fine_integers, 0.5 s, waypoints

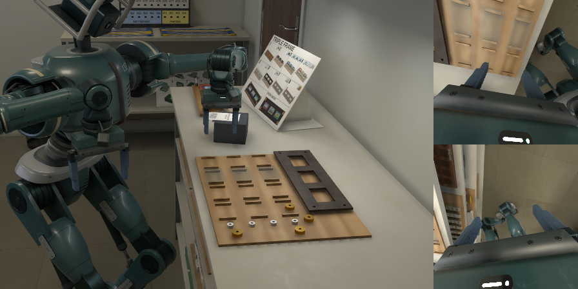R 320 -273 939, 0 0 -100, -44 -90 0, 110. L 383 174 935, -1 0 -100, -78 -63 0, 72. Base. Camera 1120 -1107 1513, -46 80 -39, 86 51 3
31952,-27260,93899,30587,-7030,8,11000,38316,17409,93475,-28371,13487,116,7207,0,0,0

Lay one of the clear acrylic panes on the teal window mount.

32019,-27260,93914,30671,-6912,-34,11000,40880,10785,86475,-28167,13858,-41,7207,31,-50,-6
